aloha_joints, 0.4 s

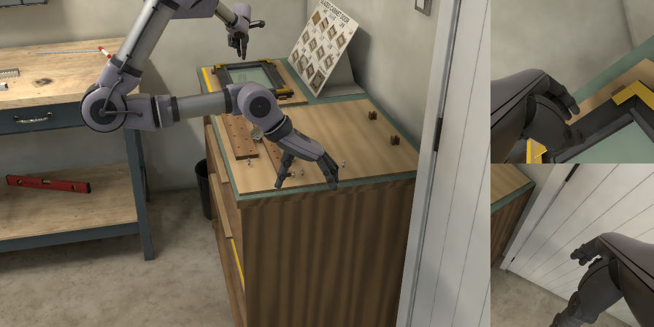R joints -42 14 136 0 -58 8, 256 -317 173, -1 -10 -100, 100 5 -2, 96, tips 15 -12 123, 26 105 124, 5 106 125, -16 106 122, -40 102 103. L joints -31 55 58 23 -41 104, 122 818 77, 0 1 -100, 17 -99 -1, 24, tips 16 -28 125, 22 -66 126, 5 -66 126, -11 -40 66, -27 -37 59. Torso joints 678. Base. Camera 137 -1367 843, -1 86 -51, 100 -1 -4
[-0.536, 0.956, 1.004, 0.404, -0.710, 1.811, 0.24, 0.016, -0.028, 0.125, 0.022, -0.066, 0.126, 0.005, -0.066, 0.126, -0.011, -0.040, 0.066, -0.027, -0.037, 0.059, -0.735, 0.250, 2.375, 0.003, -1.011, 0.147, 1.00, 0.015, -0.012, 0.123, 0.026, 0.105, 0.124, 0.005, 0.106, 0.125, -0.016, 0.106, 0.122, -0.040, 0.102, 0.103, 0.678, 0.000, 0.000, 0.000]

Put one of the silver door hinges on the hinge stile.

[-0.590, 0.992, 1.053, 0.434, -0.719, 1.846, 0.26, 0.015, -0.027, 0.125, 0.022, -0.066, 0.126, 0.005, -0.066, 0.126, -0.012, -0.040, 0.065, -0.027, -0.038, 0.059, -0.735, 0.248, 2.375, 0.002, -1.011, 0.145, 1.00, 0.015, -0.012, 0.123, 0.026, 0.105, 0.124, 0.005, 0.106, 0.125, -0.016, 0.106, 0.122, -0.040, 0.102, 0.103, 0.678, 0.000, 0.000, 0.000]
